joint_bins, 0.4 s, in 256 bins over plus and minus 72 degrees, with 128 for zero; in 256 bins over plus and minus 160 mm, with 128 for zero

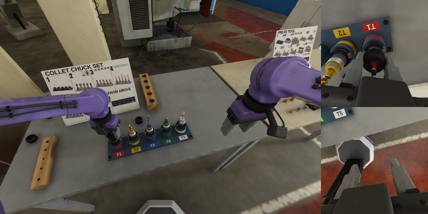R joints 154 68 50 131 -24 -113 82, 356 -248 1104, 1 0 -100, 19 -98 0, 59. L joints 132 55 47 126 -50 -86 -102, 405 210 975, -1 0 -100, 11 99 0, 40. Torso joints 759. Base. Head 0 49. Camera 128 0 1472, 66 0 -75, 0 -100 0

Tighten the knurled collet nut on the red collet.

128 128 128 128 128 128 128 161 121 131 136 128 127 123 70 99 128 128 128 128 128 128
